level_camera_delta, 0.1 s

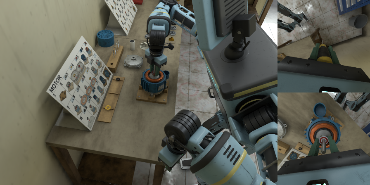R 88 771 851, 0 100 0, 65 0 -76, 30. L 113 670 301, 0 100 0, -71 0 -71, 29. Base. Camera 927, 0 74 67, 100 -1 0

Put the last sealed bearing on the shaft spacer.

R500504500500500500470 L500500500500500500471 B500500500
